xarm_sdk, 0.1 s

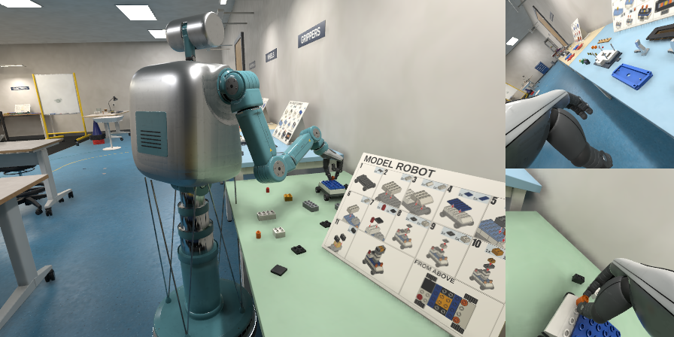R 446 -415 72, 3 -3 -100, 71 -70 4, 4, tips 15 32 124, 16 57 125, 6 45 63. L 410 350 209, 0 1 -100, -78 -63 -1, 75, tips 15 -2 124, 23 -92 125, 6 -92 125. Base. Camera -719 -876 458, 76 59 -27, 60 -80 -4
right.set_servo_cartesian([445.6, -415.2, 71.6, 177.9, 0.1, 45.5])
right.set_gripper_position(32)
right.move_thumb(15.1, 32.1, 124.1)
right.move_index(15.9, 56.6, 125.4)
right.move_middle(6.5, 44.8, 63.1)
left.set_servo_cartesian([410.0, 349.9, 208.7, -179.6, 0.1, -50.9])
left.set_gripper_position(663)
left.move_thumb(15.0, -1.8, 124.0)
left.move_index(23.5, -91.6, 125.1)
left.move_middle(6.0, -91.9, 125.0)
base.move(0.0, 0.0, 0.0)

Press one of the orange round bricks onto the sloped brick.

right.set_servo_cartesian([445.5, -415.2, 70.1, 178.1, 0.3, 45.5])
right.set_gripper_position(0)
right.move_thumb(15.6, 35.6, 123.0)
right.move_index(16.9, 52.1, 123.9)
right.move_middle(6.4, 44.3, 63.3)
left.set_servo_cartesian([410.1, 349.4, 208.8, -179.6, 0.2, -50.9])
left.set_gripper_position(662)
left.move_thumb(15.0, -2.0, 124.0)
left.move_index(23.5, -91.4, 125.1)
left.move_middle(6.0, -92.6, 124.5)
